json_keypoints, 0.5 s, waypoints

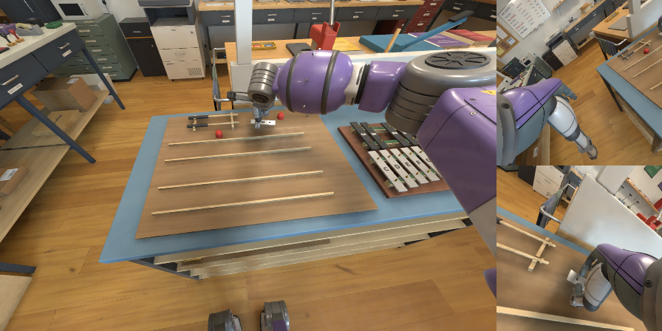R 657 -116 29, 1 -1 -100, 96 -26 1, 10, tips 18 29 107, 18 63 108, 7 44 63, -10 42 56. L 353 444 262, 0 0 -100, -100 0 0, 72, tips 15 12 123, 15 -106 124, 6 -44 75, -10 -40 67. Base. Head -8 52. Camera 172 -11 411, 61 -9 -79, -14 -99 0
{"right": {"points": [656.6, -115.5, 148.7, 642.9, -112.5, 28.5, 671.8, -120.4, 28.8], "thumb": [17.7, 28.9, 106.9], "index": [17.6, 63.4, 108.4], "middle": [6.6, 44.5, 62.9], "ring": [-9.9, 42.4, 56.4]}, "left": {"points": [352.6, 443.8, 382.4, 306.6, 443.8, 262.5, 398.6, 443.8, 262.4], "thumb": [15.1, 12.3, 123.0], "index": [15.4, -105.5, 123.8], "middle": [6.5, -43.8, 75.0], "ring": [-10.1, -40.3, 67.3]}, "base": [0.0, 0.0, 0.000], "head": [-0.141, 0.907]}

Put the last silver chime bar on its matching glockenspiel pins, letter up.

{"right": {"points": [636.3, -124.9, 201.6, 630.8, -97.9, 84.3, 650.2, -102.5, 84.1], "thumb": [17.7, 35.9, 103.7], "index": [18.7, 55.6, 105.0], "middle": [6.6, 44.5, 62.8], "ring": [-9.9, 42.5, 56.4]}, "left": {"points": [393.6, 415.8, 368.5, 360.8, 375.8, 255.5, 425.7, 375.7, 255.3], "thumb": [15.3, -6.0, 121.0], "index": [15.4, -85.0, 117.9], "middle": [6.4, -43.7, 75.0], "ring": [-9.8, -40.3, 66.5]}, "base": [0.0, 0.1, 0.000]}
